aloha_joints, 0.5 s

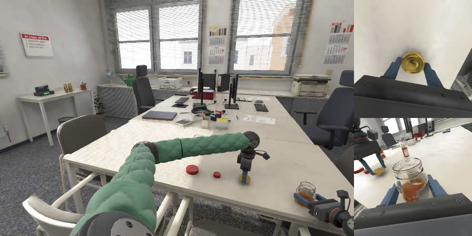R joints 52 -4 -60 66 -90 26 -48, 870 425 43, 26 95 -18, 97 -26 -1, 67. L joints 48 70 -47 91 76 -92 144, 743 644 32, 0 0 -100, -79 -62 0, 58. Torso joints 529. Camera 102 93 612, 40 86 -32, 91 -42 -1
[0.840, 1.220, -0.829, 1.595, 1.331, -1.612, 2.516, 0.53, 0.915, -0.066, -1.050, 1.149, -1.579, 0.460, -0.830, 0.61, 0.529]

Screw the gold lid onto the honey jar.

[0.874, 1.228, -0.806, 1.609, 1.347, -1.668, 2.519, 0.44, 0.915, -0.066, -1.049, 1.149, -1.578, 0.459, -0.831, 0.52, 0.529]
